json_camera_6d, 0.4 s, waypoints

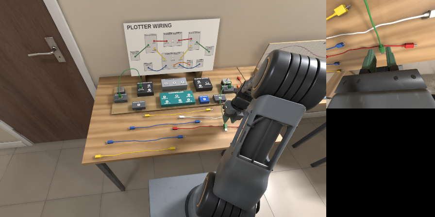R 318 49 766, -9 61 79, 100 8 5, 27. Base. Head -7 52. Camera 692, 0 -62 -78
{"arm": {"position": [0.318, 0.049, 0.766], "rotation": [0.036, -0.790, 0.612, 0.995, 0.084, 0.050], "gripper": 0.027}, "base": [0.000, 0.000, 0.000], "head": [-0.114, 0.899]}

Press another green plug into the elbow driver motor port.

{"arm": {"position": [0.318, 0.054, 0.771], "rotation": [0.036, -0.788, 0.614, 0.996, 0.081, 0.046], "gripper": 0.027}, "base": [0.000, 0.000, 0.000], "head": [-0.113, 0.899]}
